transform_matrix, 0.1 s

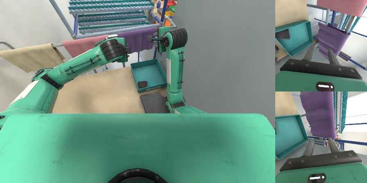R 660 -113 480, 82 21 -54, 52 13 84, 50. L 600 65 453, 78 -18 -60, 62 3 79, 50. Base. Head 0 62. Camera 120 1 830, 47 0 -88, 0 -100 0
right matrix: -0.252 0.521 0.815 0.660 0.968 0.135 0.213 -0.113 0.001 0.843 -0.539 0.480; gripper: 0.050
left matrix: 0.128 0.616 0.777 0.600 0.982 0.029 -0.184 0.065 -0.136 0.787 -0.602 0.453; gripper: 0.050
base: 0.000 0.000 0.000
head: -0.001 1.082

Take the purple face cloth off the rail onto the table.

right matrix: -0.252 0.515 0.819 0.677 0.968 0.135 0.213 -0.105 -0.001 0.846 -0.532 0.493
left matrix: 0.101 0.573 0.813 0.625 0.981 0.078 -0.177 0.072 -0.165 0.816 -0.554 0.477
head: -0.002 1.082
